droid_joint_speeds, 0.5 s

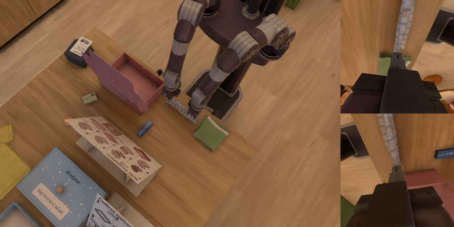R joints -16 53 10 90 0 27 -74, 480 -70 100, -1 0 -100, 100 0 -1, 2. L joints -14 45 25 82 0 28 -76, 479 87 99, -1 0 -100, -100 0 1, 2. Torso joints 809. Base. Camera 968 264 1355, -31 -20 -93, -63 78 4

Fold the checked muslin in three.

[0.04, 0.27, -0.09, -0.34, 0.00, 0.16, -0.04, 1.00, 0.04, 0.28, -0.11, -0.31, 0.00, 0.14, -0.03, 1.00, 0.000, 0.000, 0.000, 0.000]
